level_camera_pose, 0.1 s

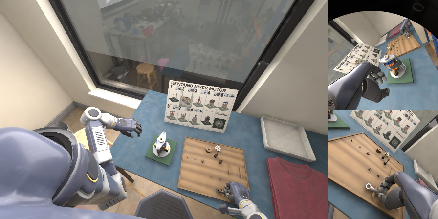R 317 736 69, 0 100 0, 25 0 97, 3, tips 16 42 122, 23 59 125, 6 60 124, -10 42 58, -21 41 52. L -159 610 320, 20 98 3, -97 21 -13, 19, tips 15 -30 125, 21 -64 125, 4 -65 126, -12 -65 122, -28 -67 109. Base. Camera 765, 0 77 63, 100 0 0
R579684267500600500525500597003t500500500i500500500m500500500r500500500l500500500 L460653330520598503403521487019t500500500i500500500m500500500r500500500l500500500 B500500500

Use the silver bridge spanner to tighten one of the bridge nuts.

R579685267500600500525500597015t499489503i500502500m500503501r500499508l501498507 Lm500500501
